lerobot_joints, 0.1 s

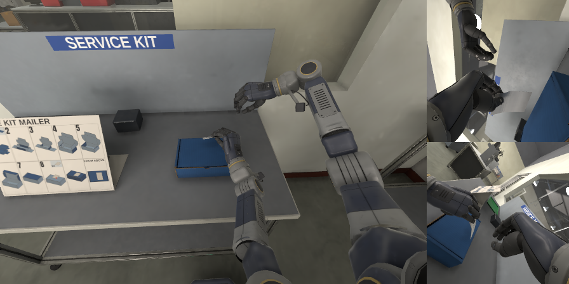R joints 26 74 -39 46 98 -87 -86, 646 -136 1106, 30 37 -88, -10 93 36, 8, tips 15 35 124, 21 58 125, 4 58 125, -12 59 121, -28 61 109. L joints -83 71 110 63 -38 49 -73, 591 -47 1022, 74 59 -33, -57 29 -77, 0, tips 15 -41 124, 21 -54 125, 4 -52 125, -12 -49 121, -27 -51 109. Torso joints 610. Base. Camera 116 -6 1474, 71 -3 -71, -5 -100 0
{"right_j1.pos": 25.7, "right_j2.pos": 74.4, "right_j3.pos": -39.1, "right_j4.pos": 45.8, "right_j5.pos": 98.1, "right_j6.pos": -87.5, "right_j7.pos": -86.1, "right_grip.pos": 9, "right_thumb_x.pos": 14.6, "right_thumb_y.pos": 35.0, "right_thumb_z.pos": 124.3, "right_index_x.pos": 20.9, "right_index_y.pos": 58.4, "right_index_z.pos": 125.5, "right_middle_x.pos": 3.9, "right_middle_y.pos": 58.1, "right_middle_z.pos": 125.4, "right_ring_x.pos": -12.0, "right_ring_y.pos": 59.2, "right_ring_z.pos": 121.3, "right_little_x.pos": -27.8, "right_little_y.pos": 60.6, "right_little_z.pos": 109.5, "left_j1.pos": -82.8, "left_j2.pos": 71.4, "left_j3.pos": 110.4, "left_j4.pos": 63.5, "left_j5.pos": -38.2, "left_j6.pos": 48.5, "left_j7.pos": -73.1, "left_grip.pos": 0, "left_thumb_x.pos": 14.7, "left_thumb_y.pos": -41.5, "left_thumb_z.pos": 124.2, "left_index_x.pos": 21.4, "left_index_y.pos": -54.0, "left_index_z.pos": 125.4, "left_middle_x.pos": 4.1, "left_middle_y.pos": -52.1, "left_middle_z.pos": 125.1, "left_ring_x.pos": -11.8, "left_ring_y.pos": -48.9, "left_ring_z.pos": 121.3, "left_little_x.pos": -27.1, "left_little_y.pos": -50.6, "left_little_z.pos": 109.3, "t1.pos": 609.7, "forward.pos": 0.0, "left.pos": 0.0, "turn_left.pos": 0.0}

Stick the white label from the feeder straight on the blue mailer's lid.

{"right_j1.pos": 25.7, "right_j2.pos": 74.4, "right_j3.pos": -39.1, "right_j4.pos": 45.8, "right_j5.pos": 98.1, "right_j6.pos": -87.5, "right_j7.pos": -86.1, "right_grip.pos": 8, "right_thumb_x.pos": 14.6, "right_thumb_y.pos": 34.8, "right_thumb_z.pos": 124.3, "right_index_x.pos": 20.9, "right_index_y.pos": 58.1, "right_index_z.pos": 125.2, "right_middle_x.pos": 3.9, "right_middle_y.pos": 57.9, "right_middle_z.pos": 125.7, "right_ring_x.pos": -12.1, "right_ring_y.pos": 59.8, "right_ring_z.pos": 121.4, "right_little_x.pos": -27.8, "right_little_y.pos": 61.3, "right_little_z.pos": 109.5, "left_j1.pos": -83.0, "left_j2.pos": 70.9, "left_j3.pos": 110.1, "left_j4.pos": 63.9, "left_j5.pos": -38.5, "left_j6.pos": 47.9, "left_j7.pos": -72.7, "left_grip.pos": 0, "left_thumb_x.pos": 14.0, "left_thumb_y.pos": -47.5, "left_thumb_z.pos": 122.0, "left_index_x.pos": 21.1, "left_index_y.pos": -50.9, "left_index_z.pos": 124.4, "left_middle_x.pos": 4.4, "left_middle_y.pos": -49.1, "left_middle_z.pos": 123.7, "left_ring_x.pos": -11.9, "left_ring_y.pos": -48.0, "left_ring_z.pos": 120.7, "left_little_x.pos": -27.5, "left_little_y.pos": -51.1, "left_little_z.pos": 109.3, "t1.pos": 609.7, "forward.pos": 0.0, "left.pos": 0.0, "turn_left.pos": 0.0}
